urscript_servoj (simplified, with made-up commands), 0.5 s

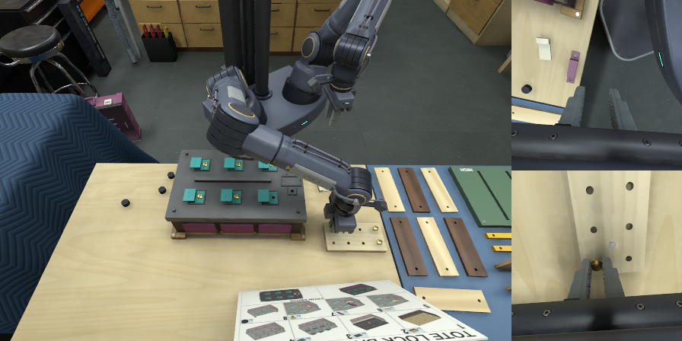R joints 18 61 41 80 -62 67 -12, 559 -154 42, 0 0 -100, 81 -59 0, 14. L joints -11 25 37 114 -31 65 -50, 318 22 202, 0 0 -100, -90 44 0, 30. Torso joints 530. Base. Camera 692 -527 770, -49 33 -81, 57 82 -1
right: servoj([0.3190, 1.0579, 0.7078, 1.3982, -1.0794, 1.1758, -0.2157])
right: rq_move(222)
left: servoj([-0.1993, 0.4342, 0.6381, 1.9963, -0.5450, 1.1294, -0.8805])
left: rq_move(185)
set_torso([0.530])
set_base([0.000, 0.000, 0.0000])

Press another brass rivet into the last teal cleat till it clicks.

right: servoj([0.3416, 0.9144, 0.7863, 1.4374, -0.9973, 1.2822, -0.2459])
right: rq_move(234)
left: servoj([-0.1998, 0.4328, 0.6388, 1.9960, -0.5441, 1.1309, -0.8803])
set_base([0.000, 0.000, -0.0003])
